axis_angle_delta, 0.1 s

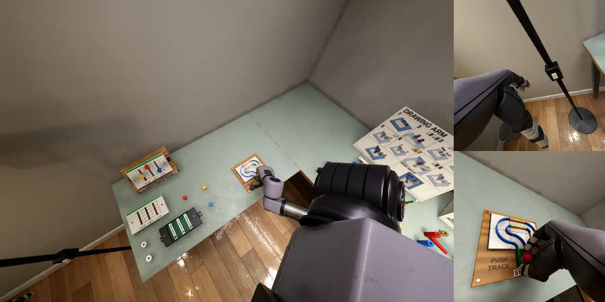R 186 -388 43, -1 0 -100, 50 -87 0, 29, tips 15 25 124, 22 69 125, 5 69 125, -11 40 66, -27 38 60. L 592 425 213, 0 0 -100, -100 0 0, 96, tips 15 12 123, 26 -105 124, 5 -106 125, -16 -106 122, -40 -102 103. Base. Camera 193 -55 882, 24 -40 -88, -86 -52 0

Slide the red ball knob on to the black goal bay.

right position: 0.1 0.0 -0.2; gripper: 3.0; thumb: 0.0 -0.1 0.0; index: 0.0 0.0 0.0; middle: 0.0 0.0 0.0; ring: 0.0 0.0 -0.1; little: 0.0 0.0 0.0
left position: 0.0 0.0 0.0
base: 0.0 0.0 0.0
